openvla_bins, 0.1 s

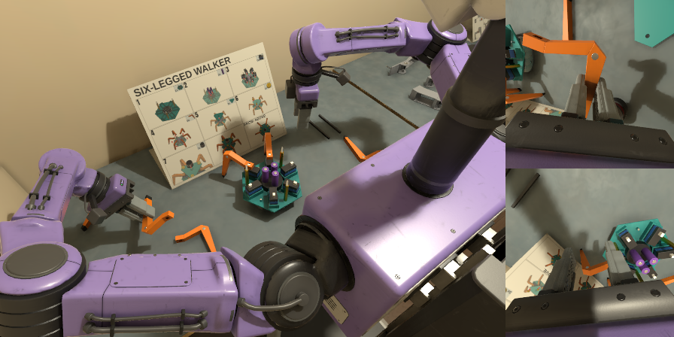R 129 -135 843, 2 64 77, 7 77 -64, 44. L -258 111 761, 58 50 64, -79 55 28, 15. Base. Camera 745, -2 -64 -77

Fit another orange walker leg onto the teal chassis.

117 133 118 127 108 105 120 145 124 127 108 129 102 22 128 128 128
